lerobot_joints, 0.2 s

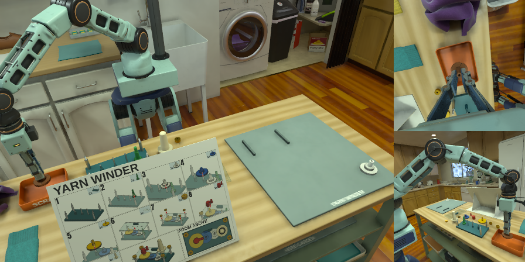R joints 40 50 -11 71 9 61 34, 459 -438 95, -1 1 -100, -100 -8 0, 13. Torso joints 379. Base. Camera 1272 -154 740, -75 25 -61, 36 93 -6
{"j1.pos": 39.5, "j2.pos": 49.9, "j3.pos": -10.6, "j4.pos": 70.7, "j5.pos": 9.4, "j6.pos": 60.7, "j7.pos": 34.1, "grip.pos": 9, "t1.pos": 379.5, "forward.pos": 0.0, "left.pos": 0.0, "turn_left.pos": 0.0}

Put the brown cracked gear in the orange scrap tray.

{"j1.pos": 39.6, "j2.pos": 50.5, "j3.pos": -10.6, "j4.pos": 70.9, "j5.pos": 9.4, "j6.pos": 59.6, "j7.pos": 34.0, "grip.pos": 6, "t1.pos": 379.6, "forward.pos": -0.1, "left.pos": -0.1, "turn_left.pos": 0.0}
